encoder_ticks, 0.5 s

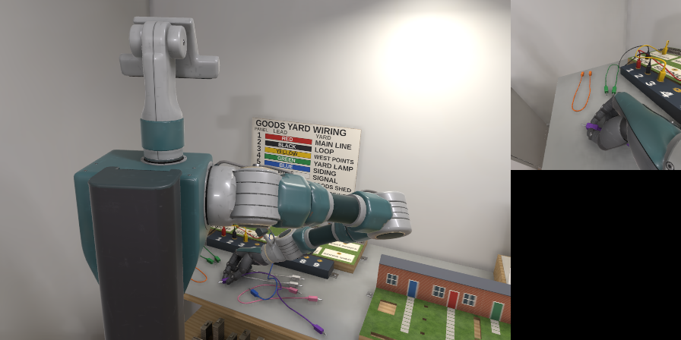R joints 61 62 -102 105 141 -21 -31, 400 -79 13, -39 60 -70, 84 55 0, 1, tips 16 35 124, 16 57 126, 7 44 66, -10 40 59, -21 40 53. Torso joints 728. Camera -616 -199 675, 95 4 -30, 5 -100 2
2741,2753,883,3238,3649,1814,1690,1,16,35,124,16,57,126,7,44,66,-10,40,59,-21,40,53,728

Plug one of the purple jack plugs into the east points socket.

3026,2818,702,3364,3369,1829,2012,0,17,50,118,19,42,119,7,45,63,-10,42,57,-21,42,51,728
